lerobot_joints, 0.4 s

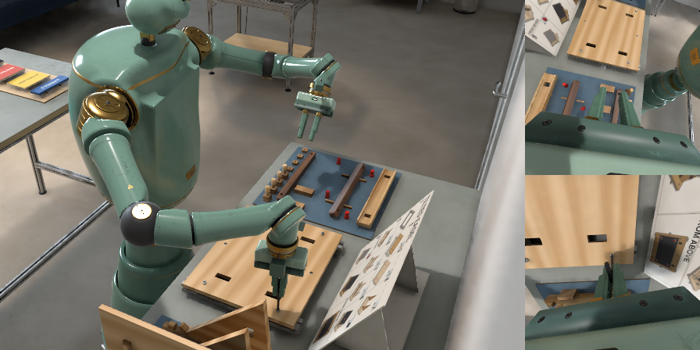R joints 70 47 -69 83 107 -111 -25, 522 -329 107, 1 -5 -100, 100 7 0, 4. L joints 55 51 -42 105 134 -103 -20, 440 184 221, -7 -64 -77, -99 10 0, 24. Torso joints 388. Base. Camera 753 -1193 1037, -25 79 -56, 95 32 2
{"right_j1.pos": 69.8, "right_j2.pos": 47.4, "right_j3.pos": -69.4, "right_j4.pos": 83.5, "right_j5.pos": 106.8, "right_j6.pos": -111.0, "right_j7.pos": -24.9, "right_grip.pos": 4, "left_j1.pos": 55.0, "left_j2.pos": 51.2, "left_j3.pos": -42.0, "left_j4.pos": 105.0, "left_j5.pos": 134.0, "left_j6.pos": -102.8, "left_j7.pos": -19.5, "left_grip.pos": 22, "t1.pos": 388.4, "forward.pos": 0.0, "left.pos": 0.0, "turn_left.pos": 0.0}

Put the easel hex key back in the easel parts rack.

{"right_j1.pos": 69.9, "right_j2.pos": 47.2, "right_j3.pos": -70.1, "right_j4.pos": 83.1, "right_j5.pos": 106.6, "right_j6.pos": -110.5, "right_j7.pos": -19.4, "right_grip.pos": 0, "left_j1.pos": 55.0, "left_j2.pos": 51.1, "left_j3.pos": -42.0, "left_j4.pos": 104.9, "left_j5.pos": 134.0, "left_j6.pos": -102.8, "left_j7.pos": -19.5, "left_grip.pos": 22, "t1.pos": 388.3, "forward.pos": 0.0, "left.pos": 0.2, "turn_left.pos": 0.0}
